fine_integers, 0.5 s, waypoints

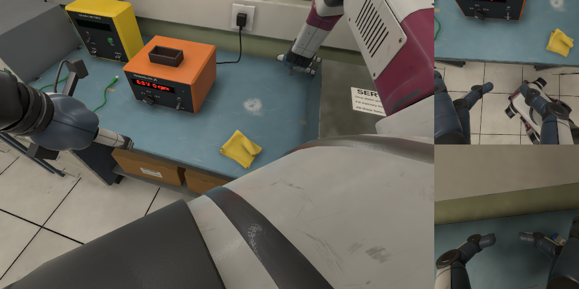R 651 -649 32, 56 -57 -60, -73 -68 -3, 32, tips 0 -26 129, 23 103 129, 0 24 130, -23 102 130. L 427 46 192, 30 -32 -90, -72 -69 1, 45, tips 0 32 145, 23 -103 129, 0 -31 147, -23 -100 131. Camera 125 -33 505, 52 -26 -82, -45 -89 0
65061,-64924,3224,23307,-10371,11795,3237,0,-2590,12910,2303,10268,12902,0,2417,13027,-2303,10199,12963,42695,4580,19210,26648,-11371,6045,4465,0,3171,14539,2303,-10268,12916,0,-3064,14691,-2303,-10049,13110

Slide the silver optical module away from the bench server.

66484,-60481,3093,23310,-10449,11848,3215,0,-2543,12893,2303,10349,12816,0,2428,13019,-2303,10472,12445,42696,4601,19219,26647,-11372,6044,4519,0,3225,14522,2303,-10224,12978,0,-3136,14679,-2303,-10332,12829
